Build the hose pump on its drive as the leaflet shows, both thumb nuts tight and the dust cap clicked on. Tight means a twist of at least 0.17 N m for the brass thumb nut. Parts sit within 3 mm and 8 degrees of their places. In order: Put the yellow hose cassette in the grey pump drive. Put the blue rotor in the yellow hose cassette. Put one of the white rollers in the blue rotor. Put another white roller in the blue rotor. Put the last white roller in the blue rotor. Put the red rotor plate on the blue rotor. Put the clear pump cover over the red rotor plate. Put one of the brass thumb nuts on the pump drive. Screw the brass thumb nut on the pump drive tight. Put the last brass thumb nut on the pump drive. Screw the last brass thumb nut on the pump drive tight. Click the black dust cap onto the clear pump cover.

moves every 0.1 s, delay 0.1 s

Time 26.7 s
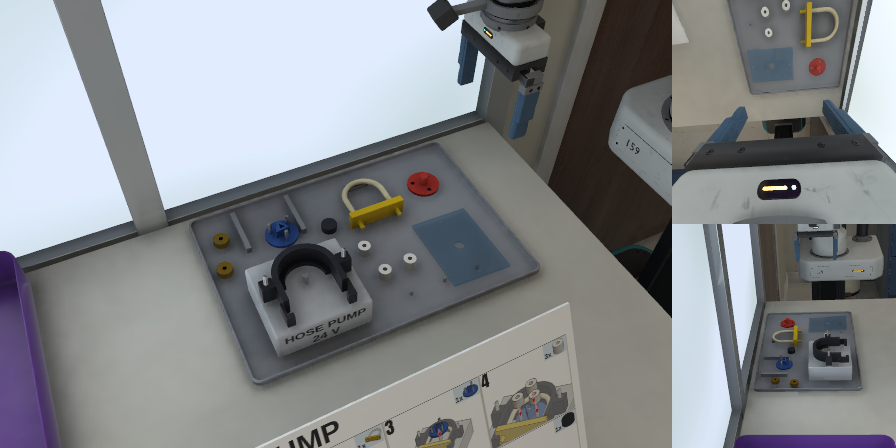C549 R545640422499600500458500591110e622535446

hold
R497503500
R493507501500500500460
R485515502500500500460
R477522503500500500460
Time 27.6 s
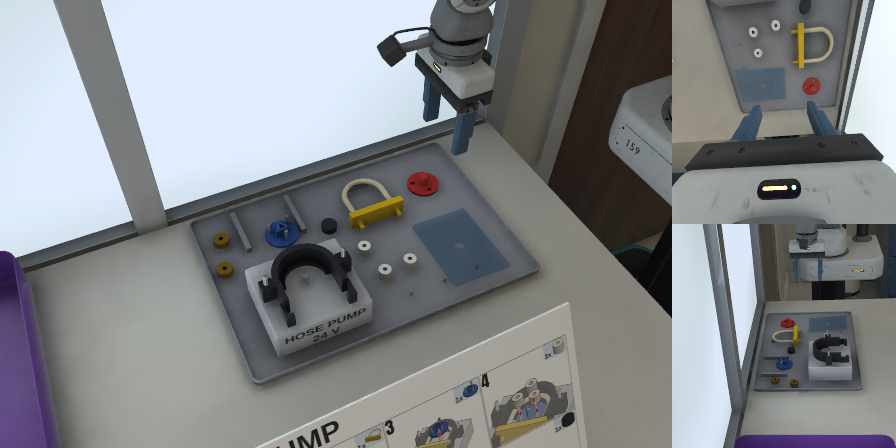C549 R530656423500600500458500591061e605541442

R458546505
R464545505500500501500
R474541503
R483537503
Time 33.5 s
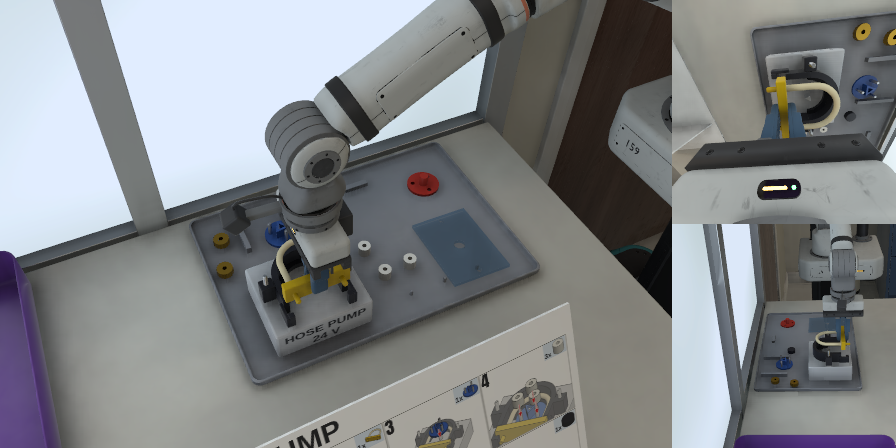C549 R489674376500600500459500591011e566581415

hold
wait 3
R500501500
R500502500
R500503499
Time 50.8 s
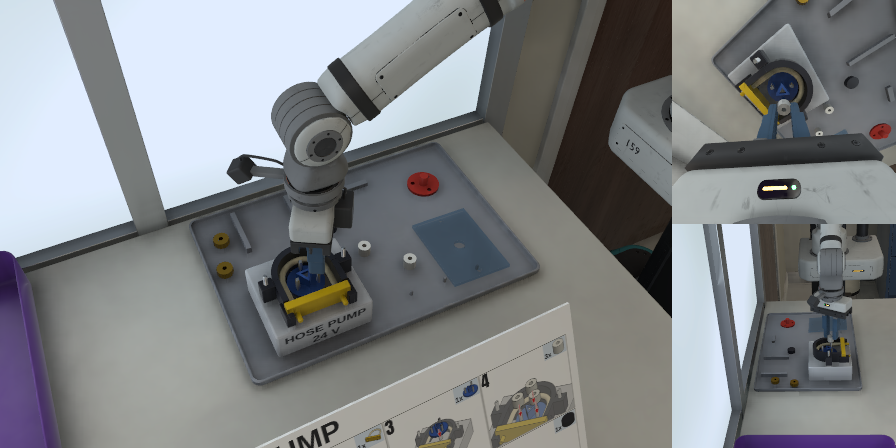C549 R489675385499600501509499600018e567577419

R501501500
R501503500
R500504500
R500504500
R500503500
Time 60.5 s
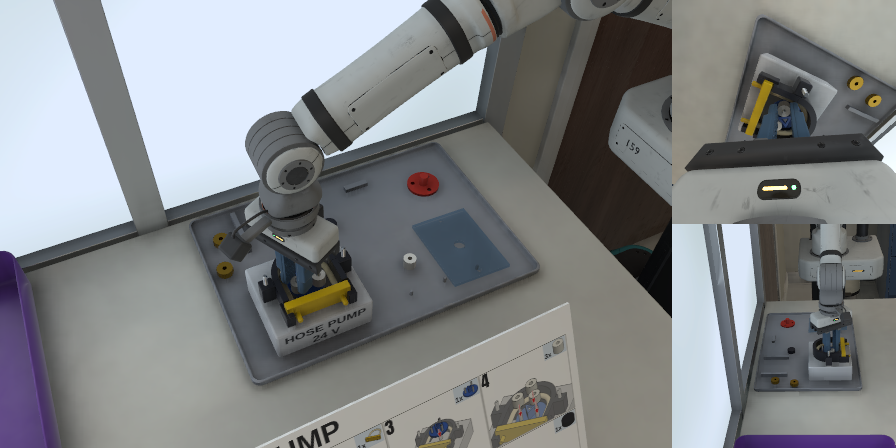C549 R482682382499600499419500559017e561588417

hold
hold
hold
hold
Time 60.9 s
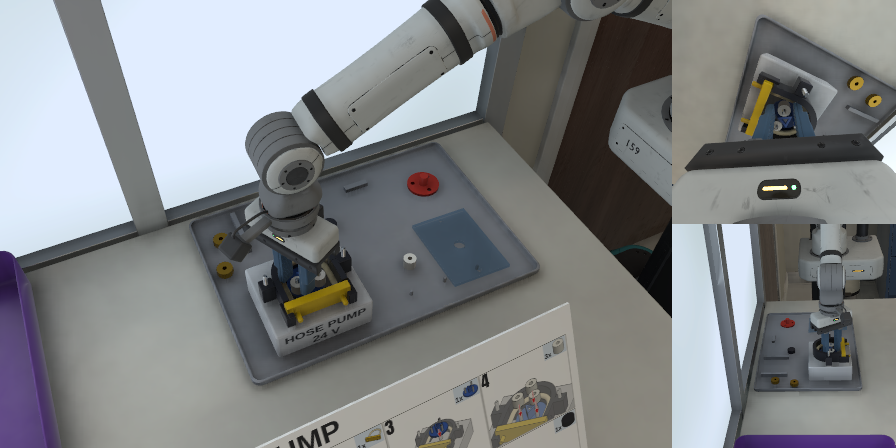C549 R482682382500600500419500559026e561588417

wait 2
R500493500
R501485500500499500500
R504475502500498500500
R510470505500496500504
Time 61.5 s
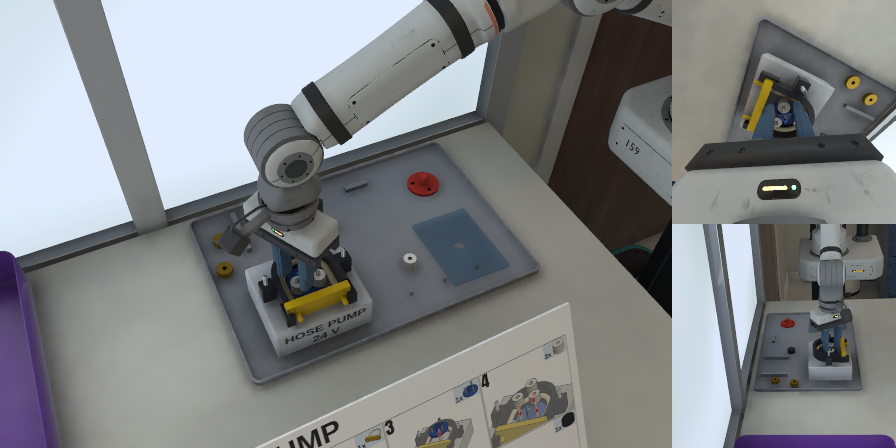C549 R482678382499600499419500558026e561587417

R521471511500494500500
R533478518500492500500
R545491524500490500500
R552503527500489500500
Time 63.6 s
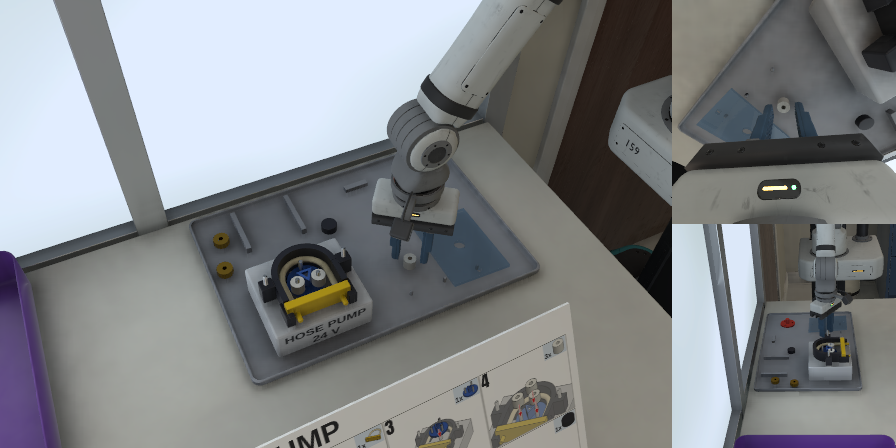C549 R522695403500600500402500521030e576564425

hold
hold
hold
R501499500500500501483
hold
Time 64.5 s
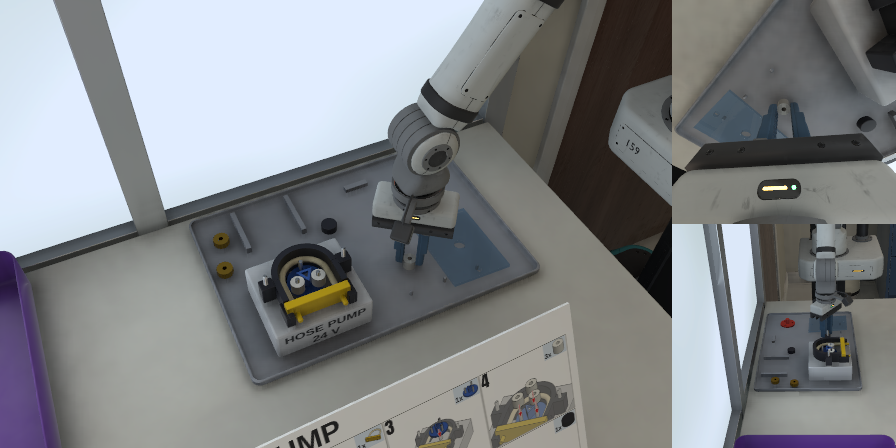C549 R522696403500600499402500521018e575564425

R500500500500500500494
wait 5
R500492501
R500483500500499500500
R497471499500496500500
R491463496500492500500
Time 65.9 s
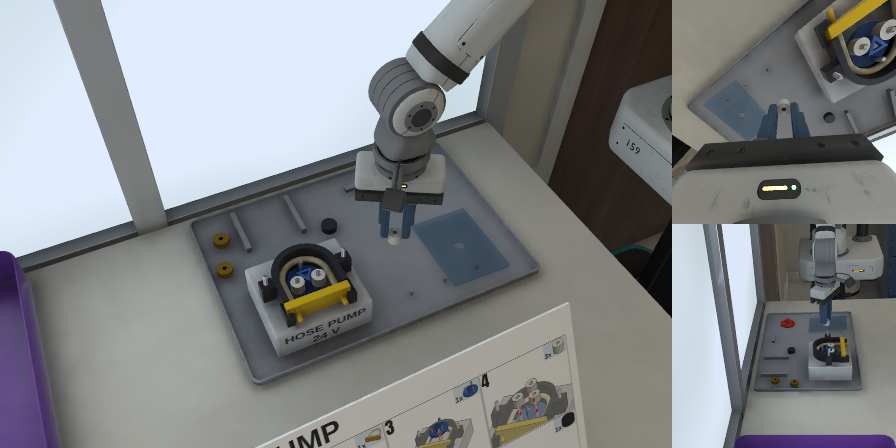C549 R513676400500600499400500504018e580559427

R442482482500478500500
R447491483500479500500
R460504486500482501500
R473516490500485501500
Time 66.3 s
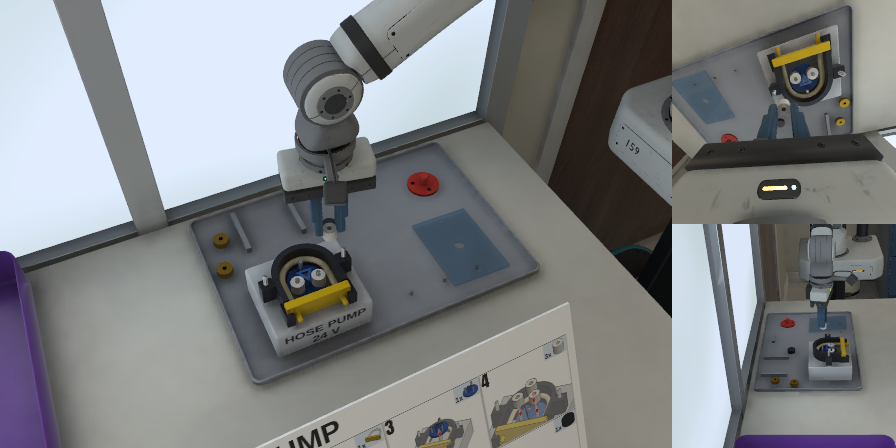C549 R491667393501600500403501474018e569571424

R486520495500490501500
R494518498
R499510500
hold
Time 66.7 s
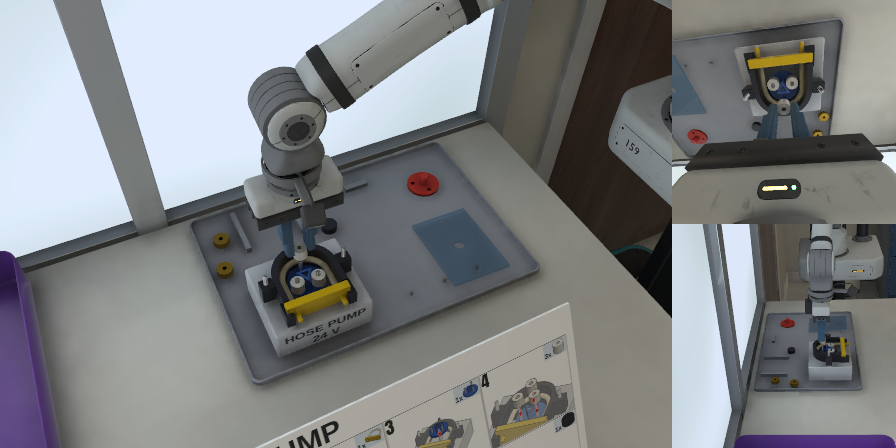C549 R483674390500600500408500460018e563581421

hold
hold
R501501500
R501502500
R500503500
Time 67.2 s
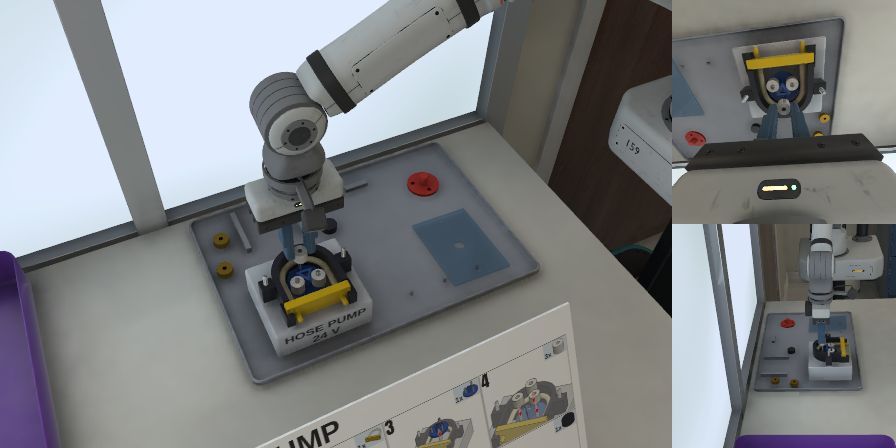C549 R483675391500600500408500460018e563581421

R500503500
R500503500
R501503500
R501503500
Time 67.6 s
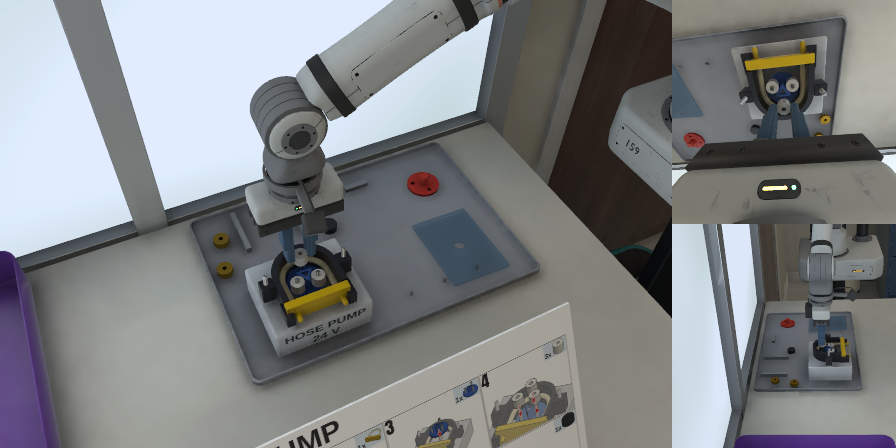C549 R483676390500600500408500460018e563582421

R501504499
R500505499
R500506499
R500507499
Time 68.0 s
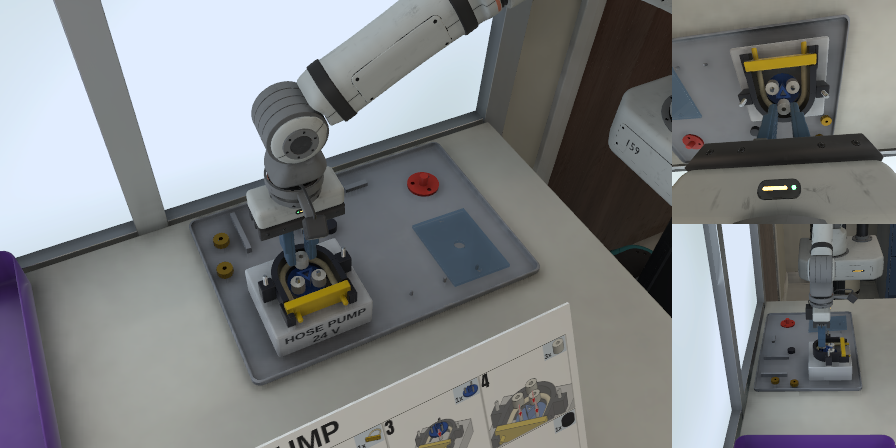C549 R484678390500600500408500460018e562582421

R501507499
R501506500
R500505500
R500504500
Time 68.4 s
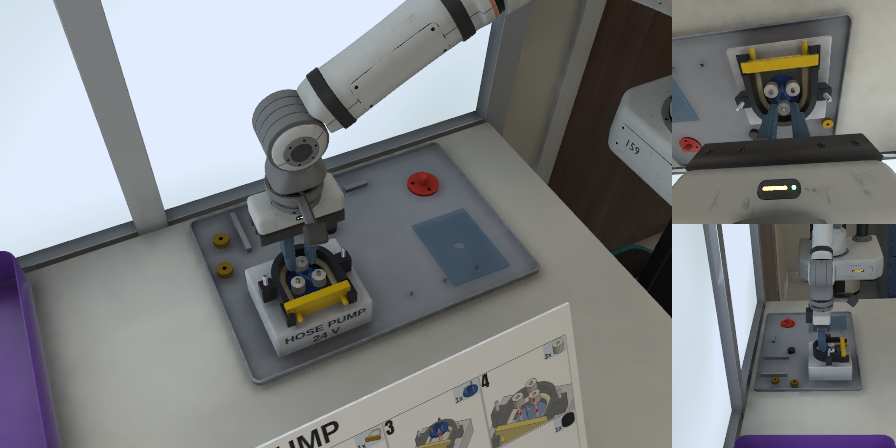C549 R484681390499600500408499460018e562583421

hold
hold
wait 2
R501500500500500500515
R501500500500500500509
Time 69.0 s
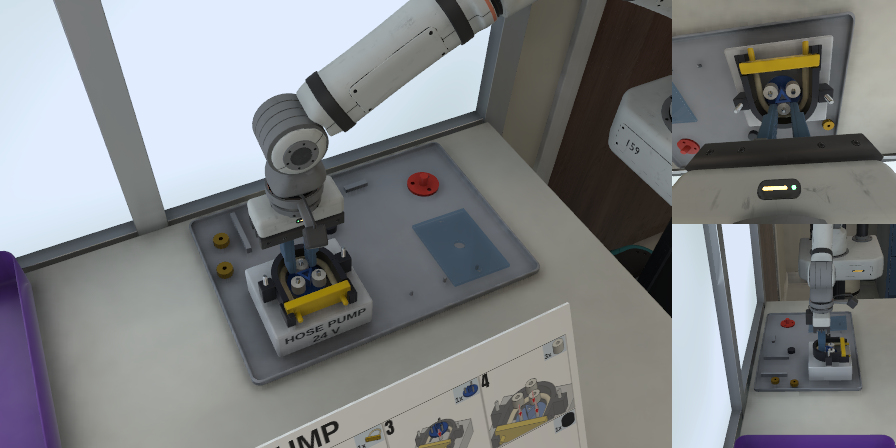C549 R483682390500600500408500460018e562584421

hold
hold
hold
hold
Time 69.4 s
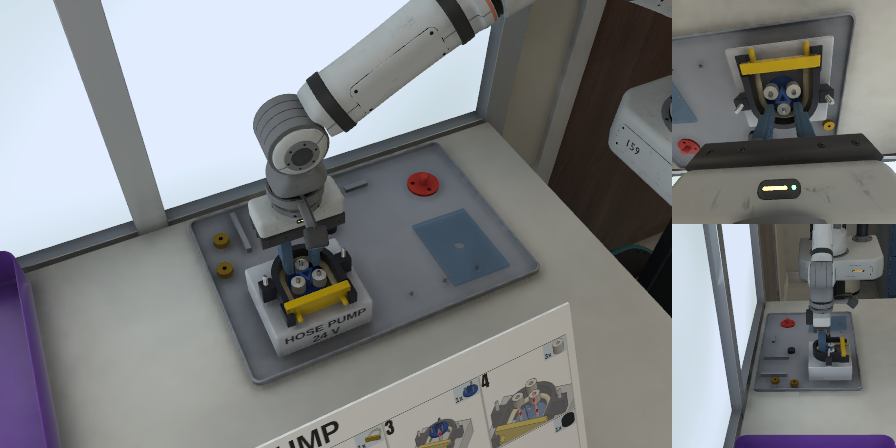C549 R484682390500600500408500460027e562584420

R500493500
R501487501
R507484507500503500500
R514488516500506500503
R523492527500511500500
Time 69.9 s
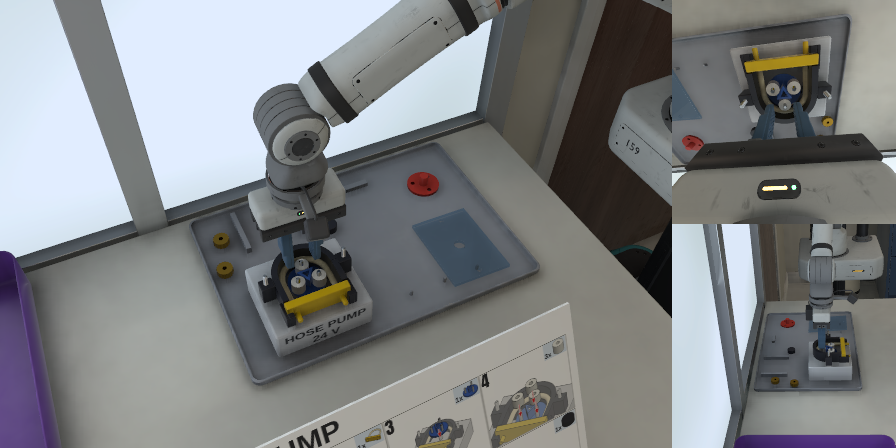C549 R485678391500600500408500461027e563581421

R530497535500515500500
R537501543500518500496
R541504547500521500500
R544506549500523499500
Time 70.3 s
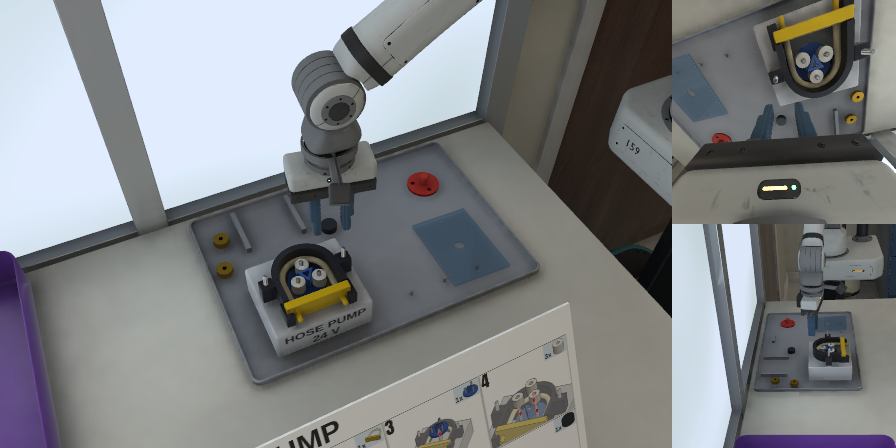C549 R496677404499600500402499480030e570568429

R544508548500523499506
R543510548500523499515
R541511548500524500500
R538511545500523500500
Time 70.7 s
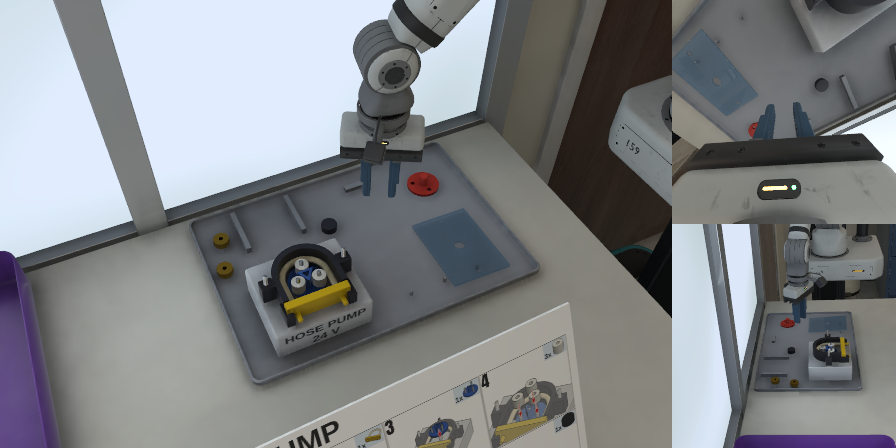C549 R513680424499600499401500512025e579557438

R534512540501521499500
R528513532501517499503
R521514524500514500500
R513514514500510500500
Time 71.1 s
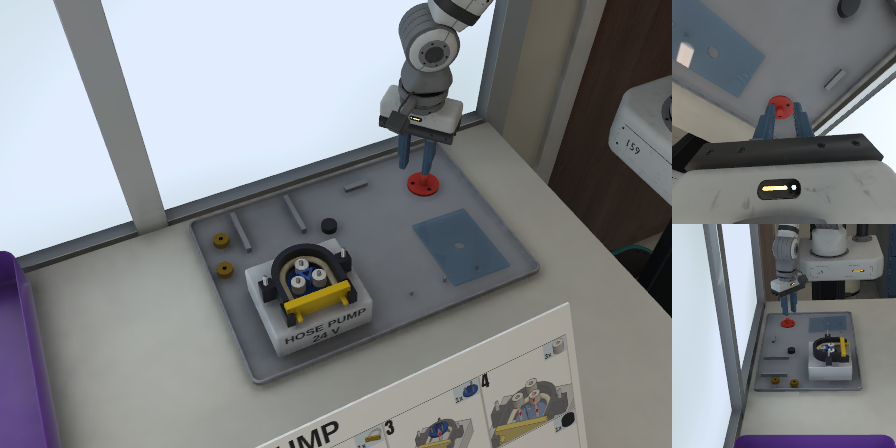C549 R527685440499600500409500541028e583553446

R506512507500506499500
R502508502501503499500
hold
R501500500500500500503
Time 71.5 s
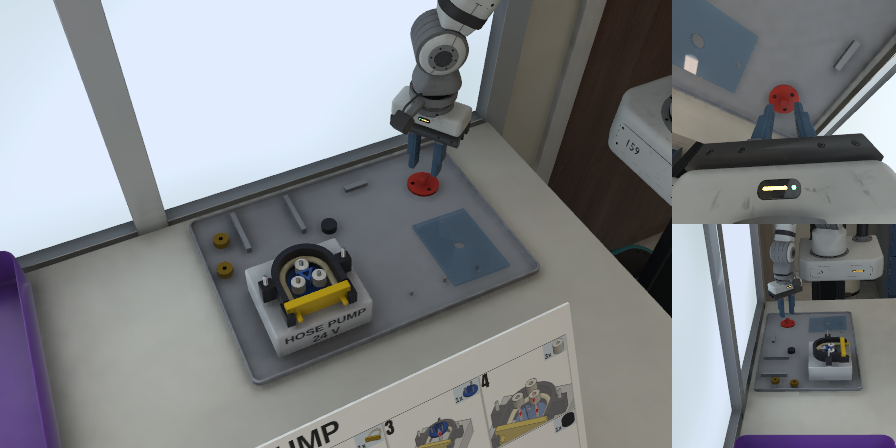C549 R531690444500600499414500550028e581554448

hold
hold
R499499500500500500495
hold
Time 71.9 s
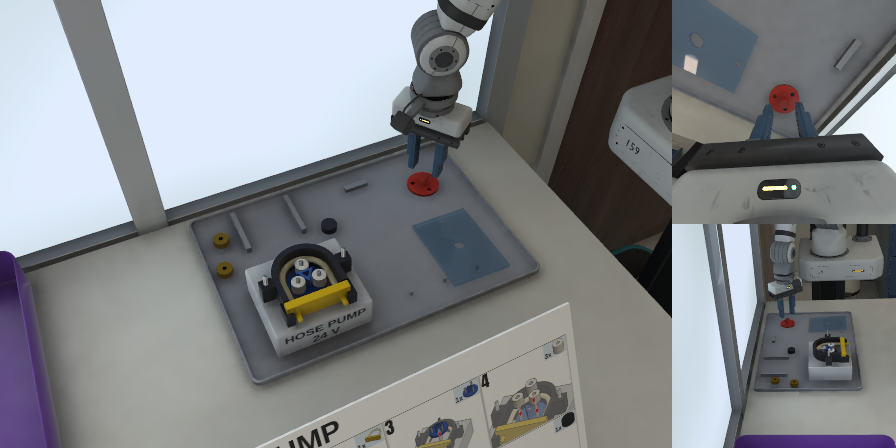C549 R531690444500600499414500550031e581554448

R500500500
hold
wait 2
R500508500
R500516499
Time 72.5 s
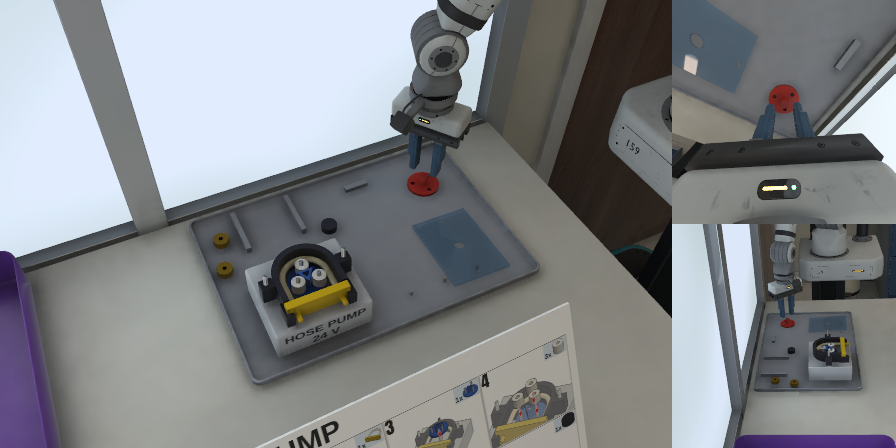C549 R531690444500600499414500550026e581554448

R500518499
R500513500
R500507501
hold
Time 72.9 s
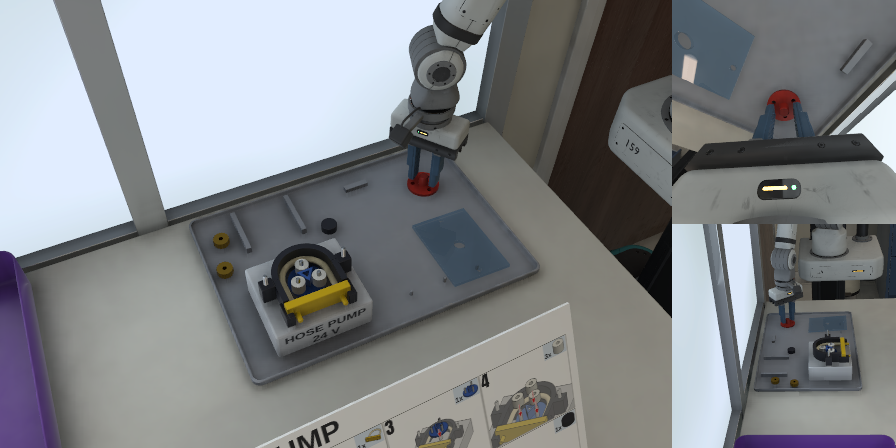C549 R531696444500600500414500550026e577558448

R500500500
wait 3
R500499500500500501482
hold
hold
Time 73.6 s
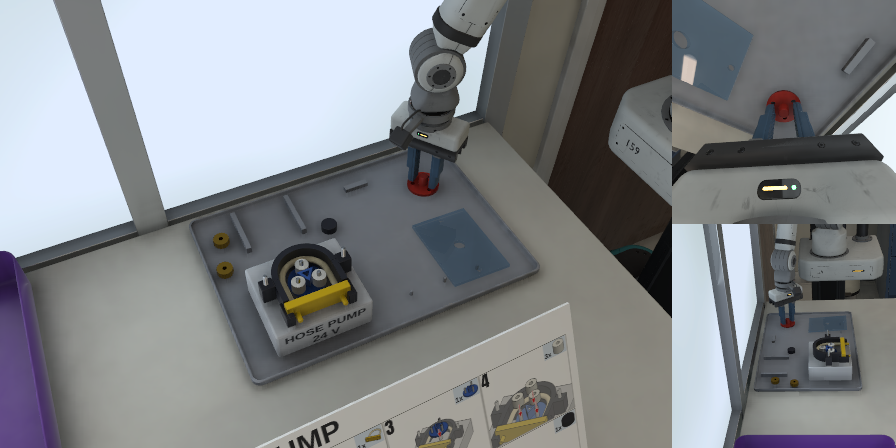C549 R531696444499600499414500550026e577558448

R500500500
hold
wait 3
R500493500
R499485498500499500500
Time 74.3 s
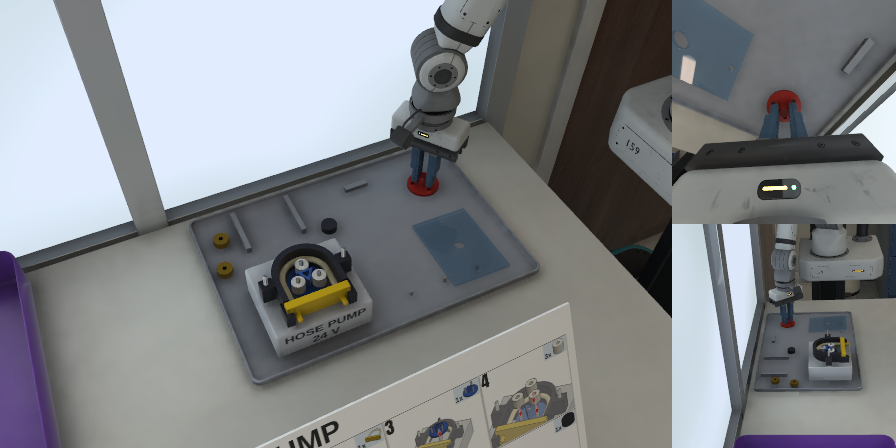C549 R531696444499600499414499550013e577558448

R494475492500496500500
R488470484500493499500
R477468471500489499500
R469469460500485500500
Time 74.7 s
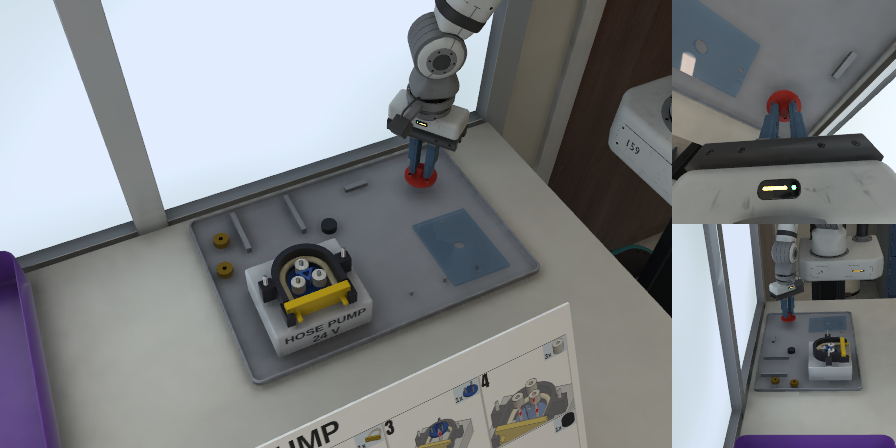C549 R528688441499600499411500546013e582554447

R463473452500481500500
R461476450500478500500
R460479449500477500500
R460482449499476500500
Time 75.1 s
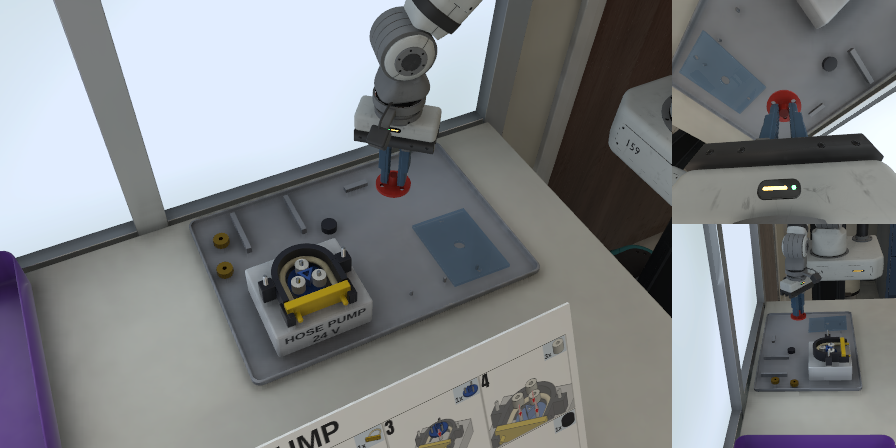C549 R515676423500600500403500522013e581556438

R459484448499476500500
R459487447499477500500
R462491450500479501500
R466497456500480501500
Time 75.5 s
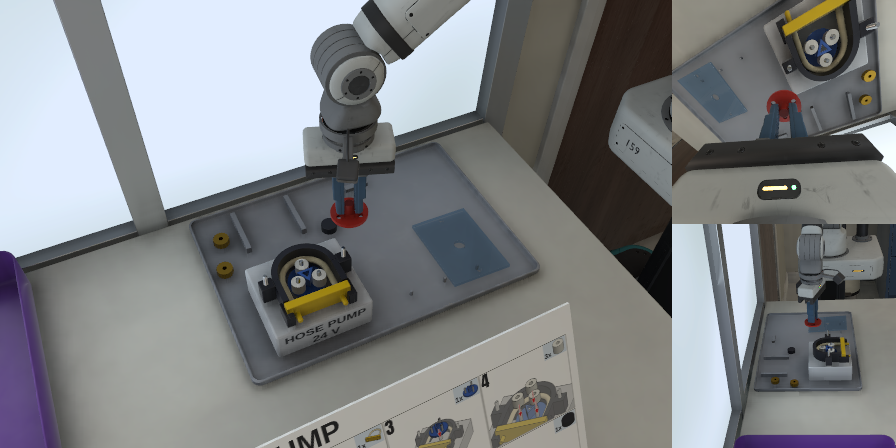C549 R498669402501600500401501489013e573565428

R472506466499483500500
R479515475499487500500
R489518486499492501500
R496515494500496501500
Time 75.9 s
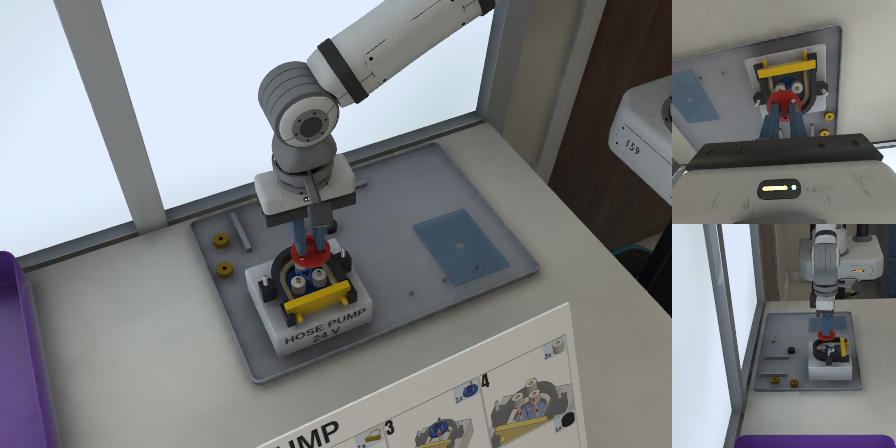C549 R486671387501600500406501465013e565579420

R500508499
hold
hold
hold
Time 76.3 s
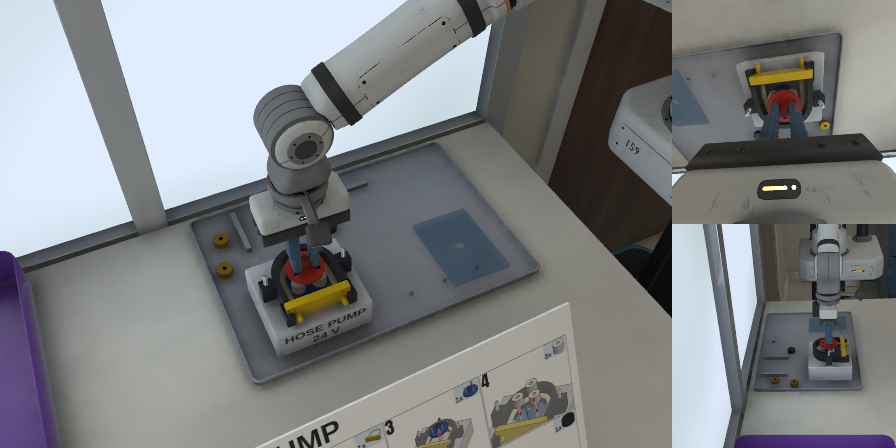C549 R485675386500600500408500462013e564582419

hold
hold
R501502501
R501503501
R500504501
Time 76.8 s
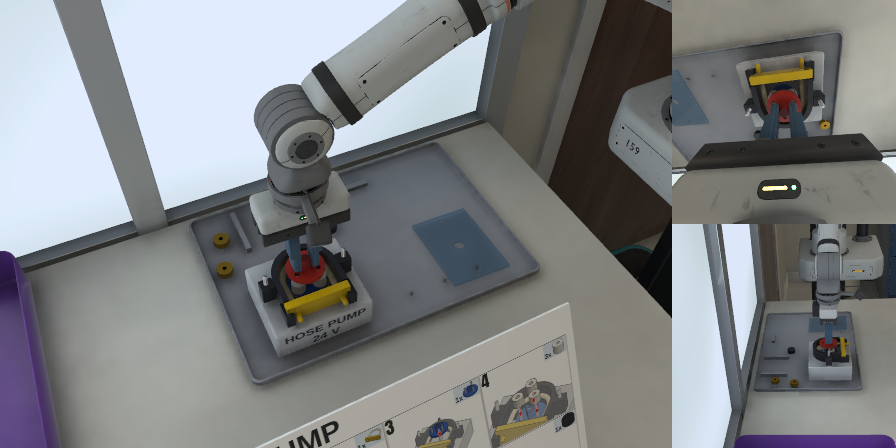C549 R485676386500600500408500462013e564581419

R500503500
R500503500
R500503500
R500504500
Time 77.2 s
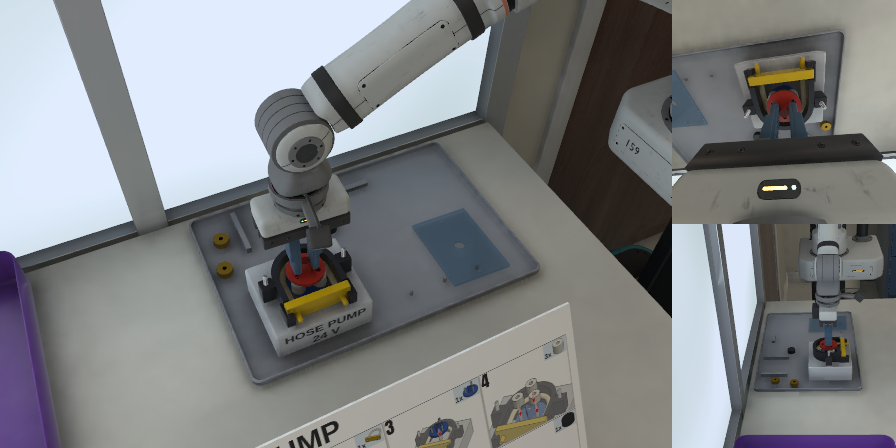C549 R485677386500600500408500462013e563582419

R500505500
R500504500
hold
hold
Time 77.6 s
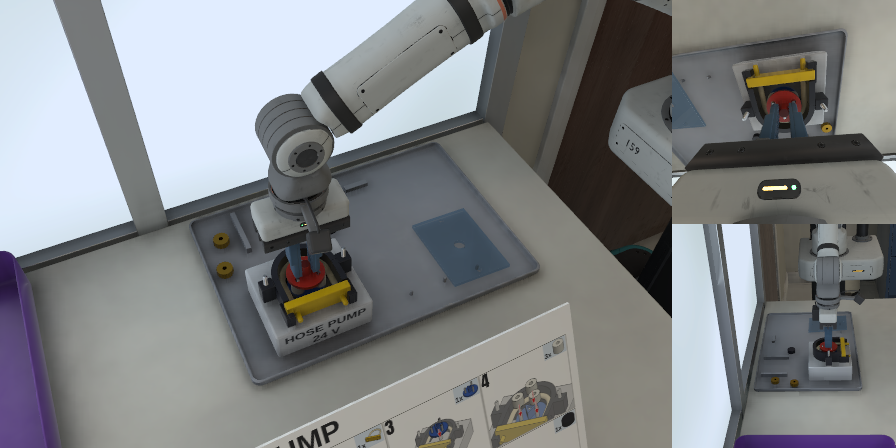C549 R485679386500600500408500462013e563583419

R500501501500500500514
R500501501500500500508
hold
hold
hold
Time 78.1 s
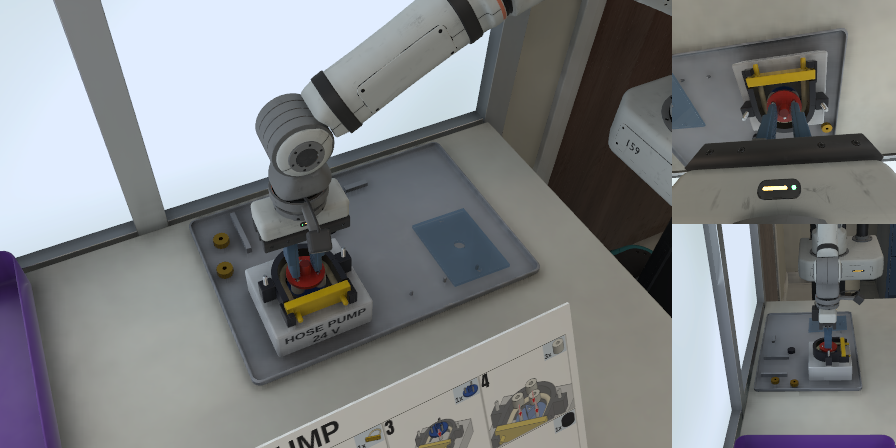C549 R485679386500600499408500462022e563583419

hold
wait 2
R500492500
R501484500
R504471501
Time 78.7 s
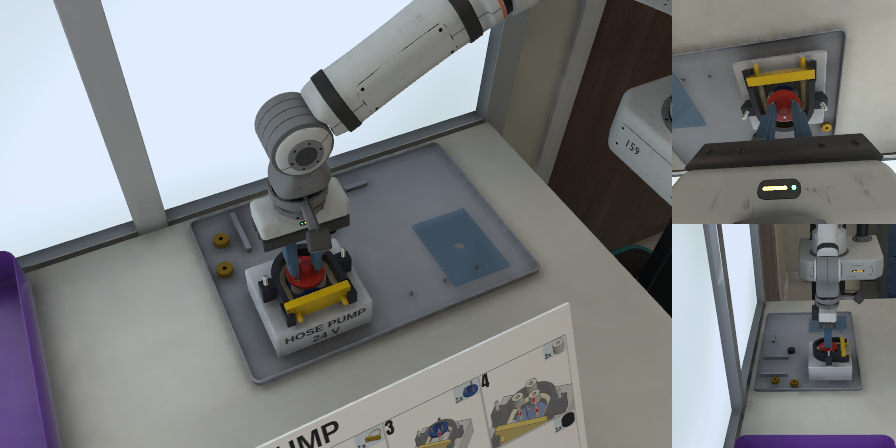C549 R485677386500600499408500462021e563583419

R509464504499500500540
R520463509499500500540
R533470515499500499540
R548484521499500499540
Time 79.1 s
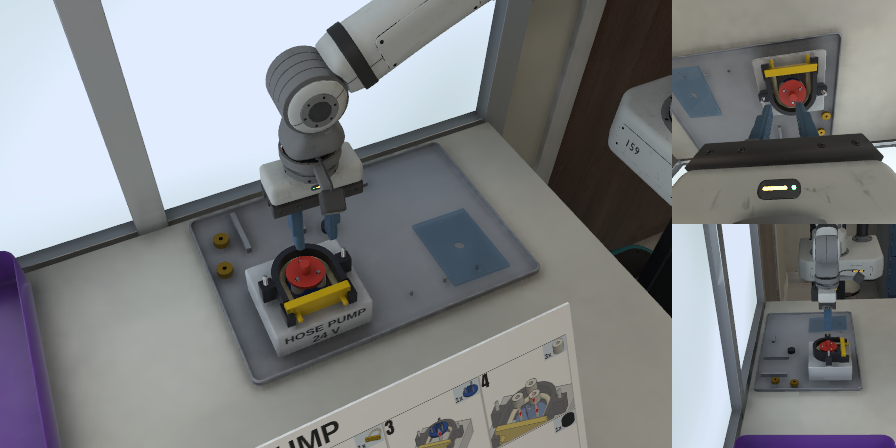C549 R491664388500600498408499462037e569573421

R557499525499500499540
R561511527499499499540
R560518526499499499540
R559524525499500499539
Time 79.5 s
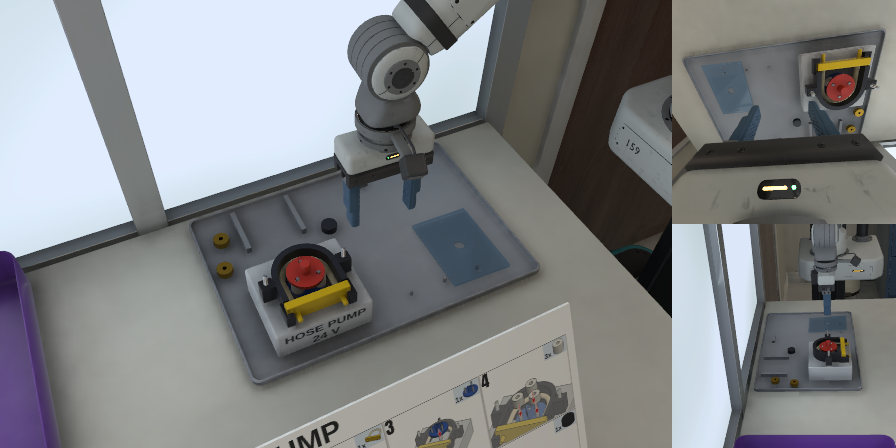C549 R514664398501600497408499461073e583557428

R556527524499500499500
R549532521
R541535517499500499500
R529536512499500499500
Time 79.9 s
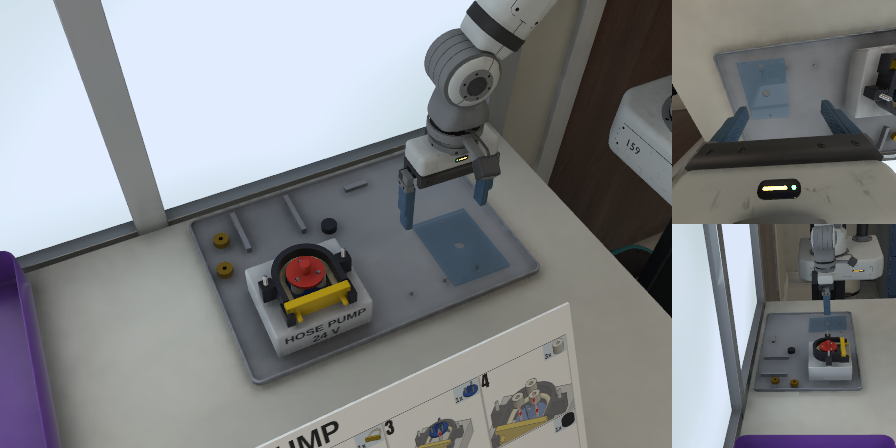C549 R535676408501600495408499461108e592549432

R518533507499499500500
R508526503499499500500
R503518501
R500509500
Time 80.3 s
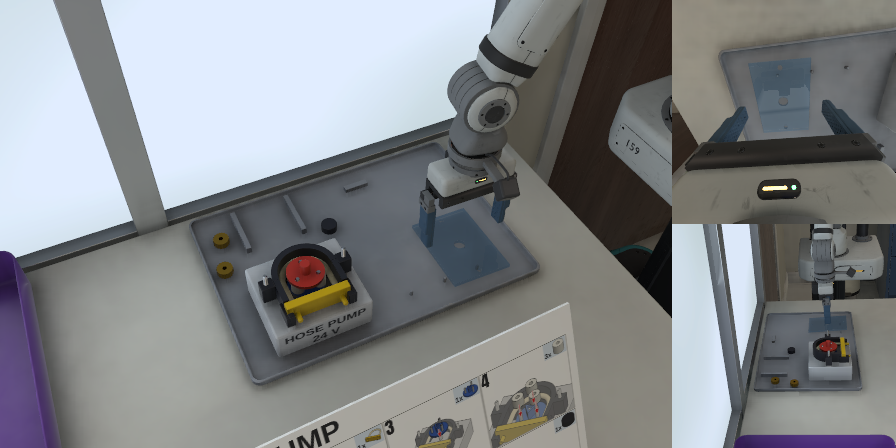C549 R542689410502600493408499460108e588552431

hold
R500500500
hold
R500501500
R500509501
R501516501
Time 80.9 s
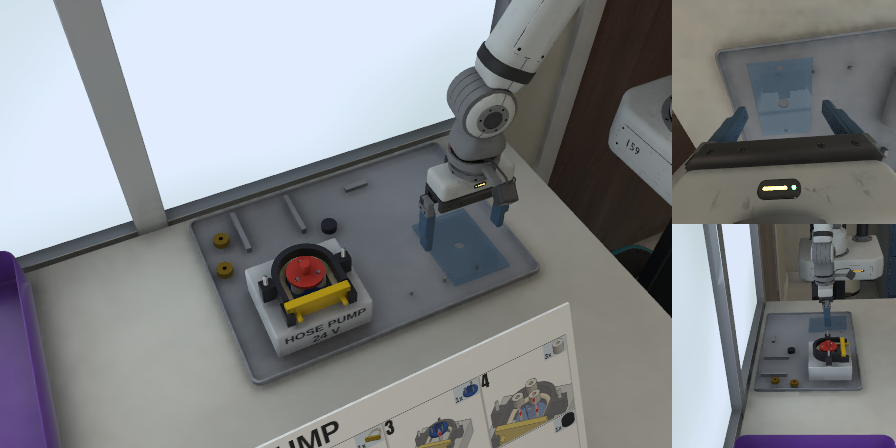C549 R542690410502600493408499461108e586553431

R501518501
R500515500
R500508500
hold
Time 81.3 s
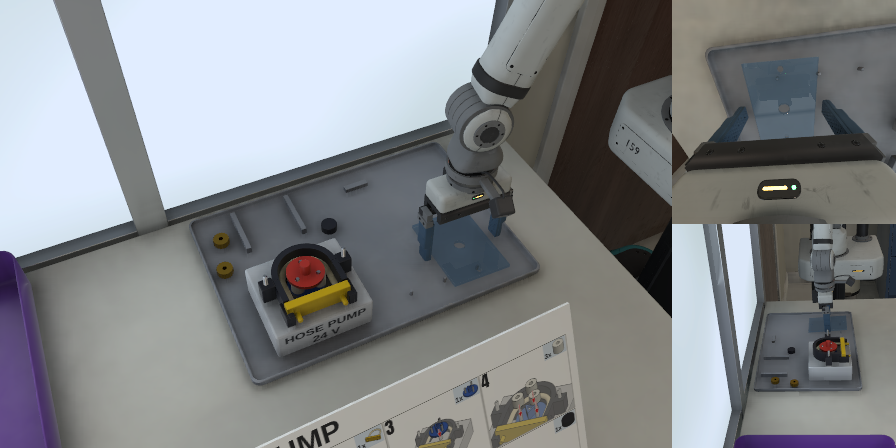C549 R542697411502600494408499460108e582557429

hold
hold
hold
R500500500500500500476
hold
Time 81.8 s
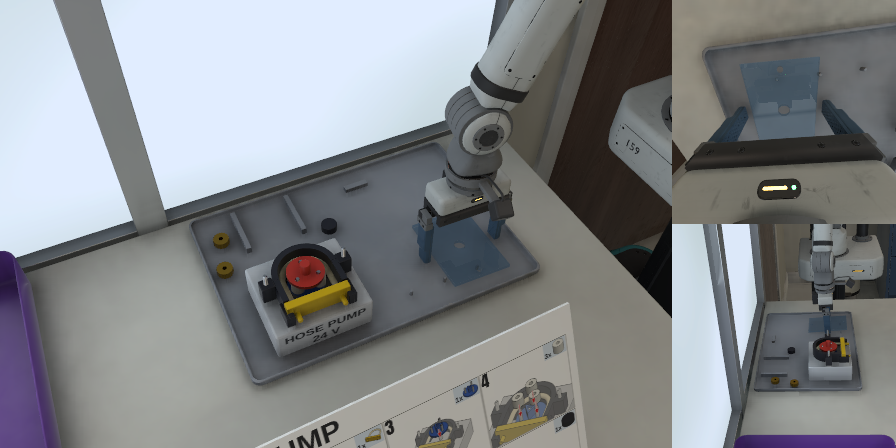C549 R542697411502600493408499461108e581557429

hold
hold
hold
hold
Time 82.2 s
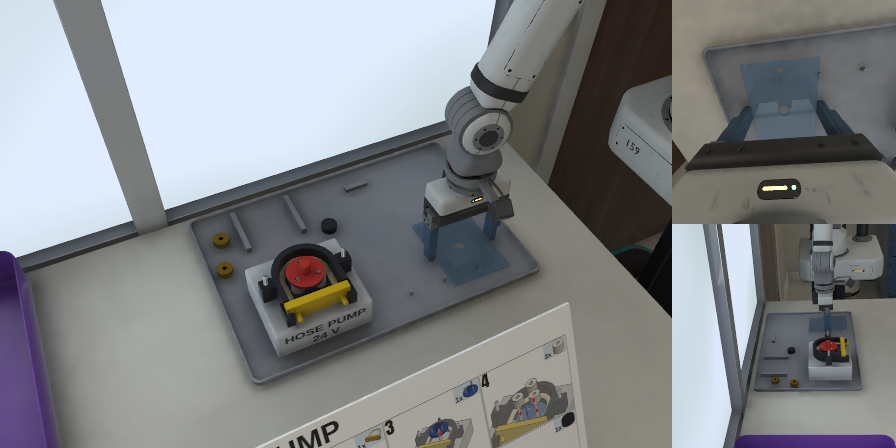C549 R542697411502600493408499460092e581557429

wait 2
R500492500500500500490
R499482499500502500500
R494469497500508500500
R487461494501515500500
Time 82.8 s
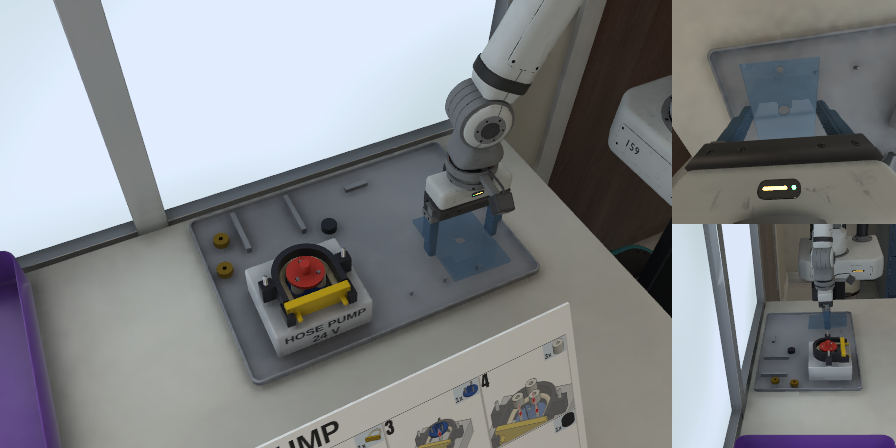C549 R542693410502600493407499462091e583556430

R471458488501525500500
R457459482501533500500
R445465477502539499500
R441471474502543499500
